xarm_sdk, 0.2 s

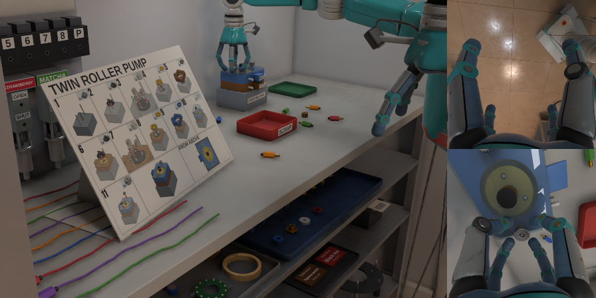R 478 -665 133, 0 -1 -100, 33 94 -1, 34, tips 0 -24 123, 24 0 123, 0 24 123, -24 0 123. L 418 280 265, 0 0 -100, 0 -100 0, 126, tips 0 73 123, 73 0 123, 0 -73 123, -73 0 123. Base. Camera 808 845 484, -18 -91 -37, -98 19 1
right.set_servo_cartesian([478.4, -664.6, 133.0, -179.6, 0.0, 160.5])
right.set_gripper_position(229)
right.move_thumb(0.0, -23.7, 123.3)
right.move_index(23.8, 0.0, 123.3)
right.move_middle(0.0, 23.7, 122.7)
right.move_ring(-23.7, 0.0, 123.2)
left.set_servo_cartesian([418.4, 279.7, 265.4, 180.0, 0.1, 0.1])
left.set_gripper_position(850)
left.move_thumb(0.0, 72.7, 123.1)
left.move_index(72.8, 0.0, 123.1)
left.move_middle(0.0, -72.8, 123.1)
left.move_ring(-72.8, 0.0, 123.1)
base.move(0.0, 0.0, 0.0)

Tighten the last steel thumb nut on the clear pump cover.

right.set_servo_cartesian([478.7, -664.4, 133.3, -179.6, -0.3, 187.1])
right.set_gripper_position(230)
right.move_index(24.1, 0.0, 123.4)
right.move_middle(0.0, 24.3, 122.4)
right.move_ring(-23.9, 0.0, 123.3)
left.set_servo_cartesian([418.3, 279.9, 265.5, 180.0, 0.1, 0.1])
